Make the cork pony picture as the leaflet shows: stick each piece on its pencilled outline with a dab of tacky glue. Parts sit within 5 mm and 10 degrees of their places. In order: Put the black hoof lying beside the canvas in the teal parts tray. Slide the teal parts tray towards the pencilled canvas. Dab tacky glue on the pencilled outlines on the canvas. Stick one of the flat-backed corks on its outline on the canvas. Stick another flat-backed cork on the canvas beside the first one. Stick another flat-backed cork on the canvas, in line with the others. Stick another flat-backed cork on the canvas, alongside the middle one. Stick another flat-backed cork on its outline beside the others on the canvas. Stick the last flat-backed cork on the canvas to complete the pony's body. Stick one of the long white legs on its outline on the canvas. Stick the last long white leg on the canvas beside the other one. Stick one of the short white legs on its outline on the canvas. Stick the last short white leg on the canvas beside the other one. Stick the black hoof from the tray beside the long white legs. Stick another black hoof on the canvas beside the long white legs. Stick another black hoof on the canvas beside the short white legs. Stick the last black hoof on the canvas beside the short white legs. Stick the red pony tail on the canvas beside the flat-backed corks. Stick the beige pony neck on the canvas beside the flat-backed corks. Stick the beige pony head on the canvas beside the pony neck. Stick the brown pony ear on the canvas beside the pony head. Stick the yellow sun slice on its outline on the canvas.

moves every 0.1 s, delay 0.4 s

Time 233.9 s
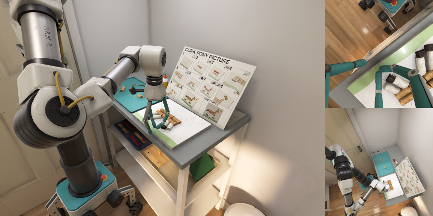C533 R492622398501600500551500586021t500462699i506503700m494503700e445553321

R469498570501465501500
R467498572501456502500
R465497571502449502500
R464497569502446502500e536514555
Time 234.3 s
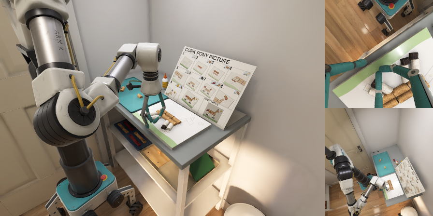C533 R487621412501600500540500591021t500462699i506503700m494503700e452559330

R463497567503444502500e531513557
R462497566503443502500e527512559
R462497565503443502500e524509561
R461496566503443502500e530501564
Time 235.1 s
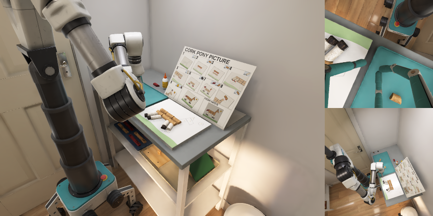C533 R465620456496600502434496575021t500462699i506503700m494503700e474569368

R459497563505444501500
R460497563505444501500
R460497564505443501500
R460497564506443501500
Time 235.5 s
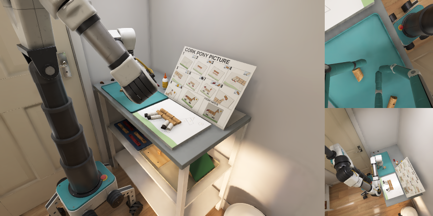C533 R454620475494600502405494529021t500462699i506503700m494503700e480567385

R459497564506443501500e493480568
R458498564507444501500e488479566
R457499566507447501500
R457502566507452501500
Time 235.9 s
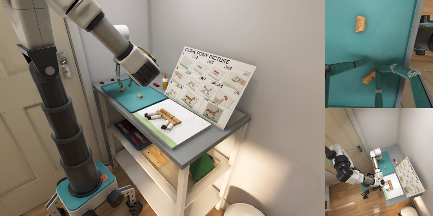C533 R440619498491600502408493461021t500462699i506503700m494503700e482562414

R460505564506462500500
R464509558504472500500
R470511548503482500500
R476513538502490500500
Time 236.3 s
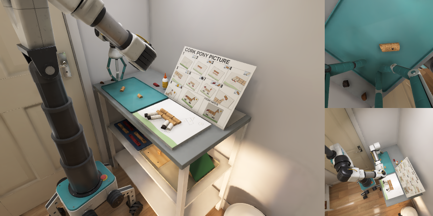C533 R428619516488599502441495420021t500462699i506503700m494503700e478557430

R484514524502495500500
R491512513
R496509505
hold
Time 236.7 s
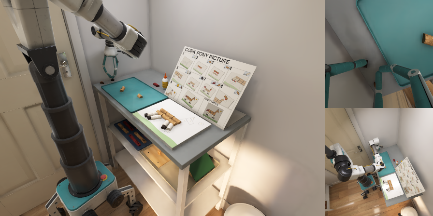C533 R416623536487599502469498405021t500462699i506503700m494503700e466550451

hold
hold
hold
R499507499500496500500t500503500i497499500m503499500
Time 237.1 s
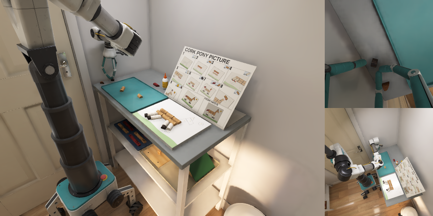C533 R414626539487599503471499404021t500462699i506503700m494503700e463550454

R499514498500492500500t500505500i496498500m504498500
R499516498t500505500
R500513499t500505500
R499507499t500505500
Rt500505500
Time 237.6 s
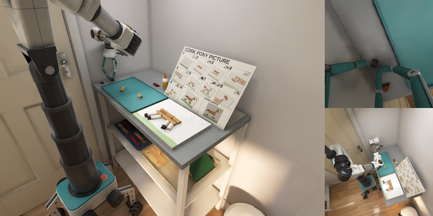C533 R414627539487599503473499404019t500464699i505503700m495503700e462550453

Rt500505500
Rt500505500
Rt500505500
Rt500505500
